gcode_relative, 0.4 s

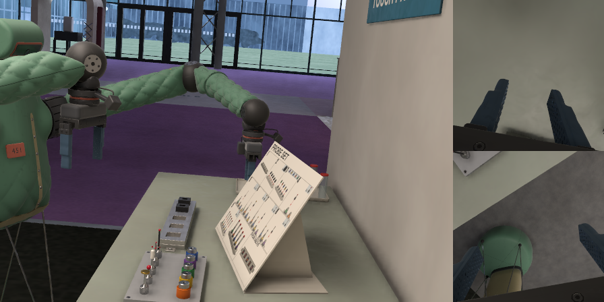R 599 -374 1094, 0 0 -100, 0 -100 0, 110. L 790 274 950, 0 0 -100, 42 -91 0, 46. Base. Camera 1301 -1466 1375, -32 93 -19, 94 34 8

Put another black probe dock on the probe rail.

T2 G91 G1 X41.2 Y86.4 Z4.1 A-0.2 B-0.3 C4.6 S45.8
